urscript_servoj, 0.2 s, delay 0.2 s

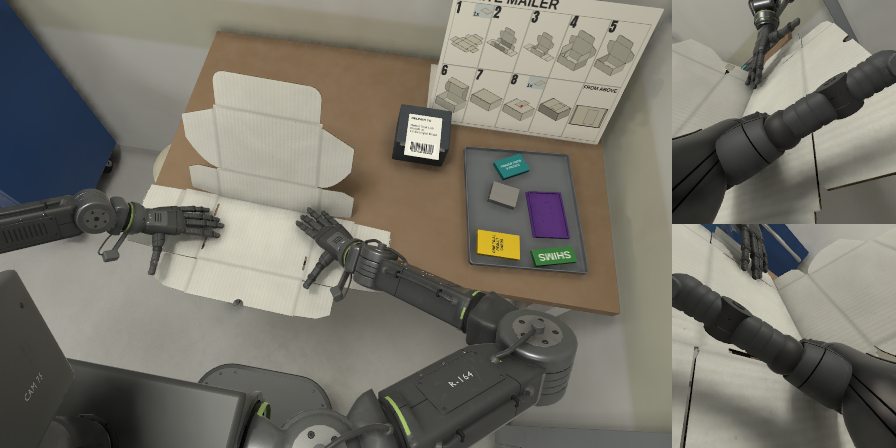R joints 72 60 -111 114 29 -16 42, 450 -141 782, 13 16 -98, 62 76 21, 81, tips 103 1 26, 23 120 83, 5 125 89, -14 127 75, -33 103 72. L joints 55 65 -88 111 93 -28 -40, 420 166 783, 5 -13 -99, -34 93 -14, 81, tips 103 -1 27, 27 -117 85, 4 -127 88, -11 -119 85, -32 -104 71. Torso joints 691. Base. Camera 124 -215 1652, 41 6 -91, 17 -98 1
servoj([1.2559, 1.0386, -1.9372, 1.9879, 0.5142, -0.2776, 0.7276]) # right
rq_move(0) # right
set_thumb([0.103, 0.001, 0.026]) # right
set_index([0.023, 0.120, 0.083]) # right
set_middle([0.005, 0.125, 0.089]) # right
set_ring([-0.014, 0.127, 0.075]) # right
set_little([-0.033, 0.103, 0.072]) # right
servoj([0.9668, 1.1316, -1.5351, 1.9424, 1.6305, -0.4885, -0.6907]) # left
rq_move(0) # left
set_thumb([0.103, -0.001, 0.027]) # left
set_index([0.027, -0.117, 0.085]) # left
set_middle([0.004, -0.127, 0.088]) # left
set_ring([-0.011, -0.119, 0.085]) # left
set_little([-0.032, -0.104, 0.071]) # left
set_torso([0.691])
set_base([0.000, 0.000, 0.0000])

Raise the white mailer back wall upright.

servoj([1.2910, 1.0468, -1.9567, 2.0106, 0.5390, -0.2903, 0.7208]) # right
set_thumb([0.102, 0.000, 0.026]) # right
set_index([0.022, 0.123, 0.079]) # right
set_middle([0.004, 0.128, 0.086]) # right
set_ring([-0.015, 0.124, 0.079]) # right
set_little([-0.034, 0.104, 0.070]) # right
servoj([0.9876, 1.1361, -1.5381, 1.9606, 1.5878, -0.5221, -0.6292]) # left
set_thumb([0.103, 0.000, 0.026]) # left
set_index([0.022, -0.120, 0.082]) # left
set_middle([0.003, -0.128, 0.087]) # left
set_ring([-0.014, -0.121, 0.081]) # left
set_little([-0.033, -0.104, 0.071]) # left
set_torso([0.734])
set_base([0.000, 0.000, 0.0001])
